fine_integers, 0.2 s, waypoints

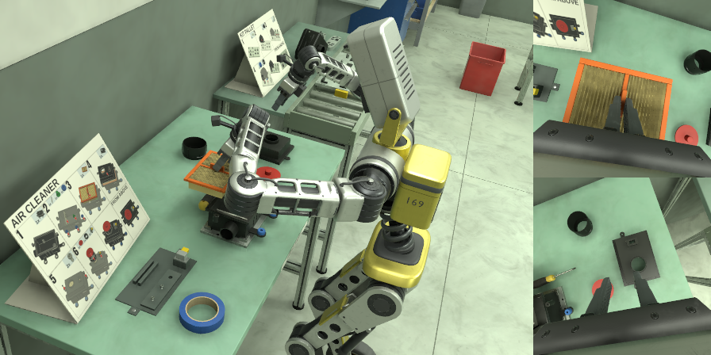R 458 -274 224, 40 -4 -92, -8 -100 1, 39. L 493 109 177, 46 1 -89, 4 -100 0, 7. Base. Camera -61 1363 1075, 25 -79 -56, -92 -38 11
45779,-27449,22370,30513,-1282,6353,3880,49330,10938,17692,-30439,-546,-7482,711,0,0,0

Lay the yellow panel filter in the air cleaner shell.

45771,-27474,22360,30503,-1284,6361,3880,44559,10861,16373,-30411,-380,-7462,0,7,0,0
